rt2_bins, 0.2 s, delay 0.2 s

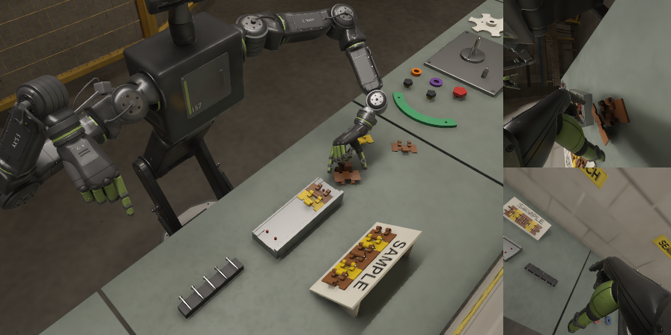R 296 -403 402, 0 0 -100, 100 0 0, 72, tips 15 -12 123, 15 106 124, 6 44 75, -10 40 66, -21 39 60. L 425 260 45, 56 -44 -70, 62 78 0, 68, tips 15 9 124, 15 -103 125, 6 -44 74, -10 -40 66, -21 -39 60. Base. Camera 872 -555 1066, -49 45 -75, 70 72 -3

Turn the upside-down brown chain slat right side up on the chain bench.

0 128 128 128 128 128 128 64 128 128 128 128 128 128 128 128 128 128 128 128 128 128 128 129 128 124 128 128 128 76 128 128 128 128 128 128 128 128 128 128 128 128 128 128 128 128 128 128
